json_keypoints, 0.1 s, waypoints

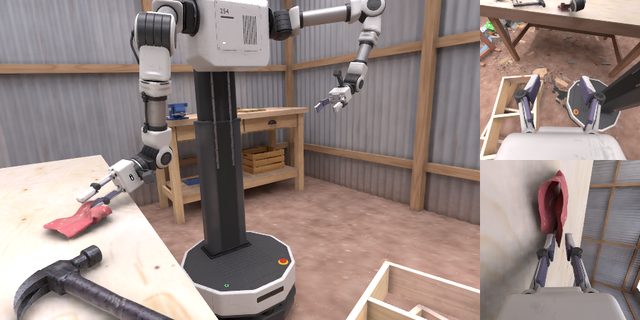R 405 -606 811, 33 -88 -34, 12 -32 94, 19. L 339 253 967, 15 -89 -43, -99 -17 0, 70. Camera 1146 -615 1035, -84 49 -22, 51 86 -6
{"right": {"points": [365.5, -499.9, 852.6, 402.4, -599.4, 793.1, 407.0, -611.9, 829.5]}, "left": {"points": [321.0, 359.4, 1018.4, 295.1, 244.9, 966.9, 383.8, 260.2, 967.0]}}

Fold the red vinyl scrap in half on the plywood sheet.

{"right": {"points": [360.5, -479.2, 852.6, 397.4, -578.6, 793.1, 402.0, -591.1, 829.5]}, "left": {"points": [321.1, 360.0, 1016.5, 295.2, 245.2, 965.8, 384.0, 260.2, 966.3]}}
